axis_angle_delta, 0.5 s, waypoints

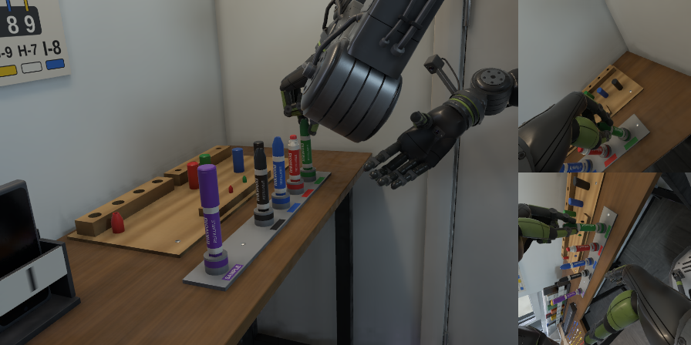R 232 113 841, -6 100 8, 61 10 -79, 96, tips 15 -12 123, 21 106 124, 4 106 125, -13 107 122, -28 104 102. L 410 110 849, 0 -1 -100, -97 -23 0, 0, tips 9 -37 125, 23 -53 125, 7 -43 70, -10 -40 63, -22 -40 56. Camera -161 775 1045, 70 -65 -30, -70 -71 -6

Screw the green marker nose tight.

right position: 0.0 0.1 0.0; rotation: -0.94 -0.31 0.14 0.1; thumb: 0.0 0.0 0.0
left position: 0.1 0.2 -0.1; rotation: 0.84 -0.34 0.43 0.1; gripper: 0.5; thumb: -0.4 0.6 -0.1; index: 0.2 -0.9 0.0; middle: 0.0 0.0 -0.1; ring: 0.0 0.0 -0.1; little: 0.0 0.0 0.0
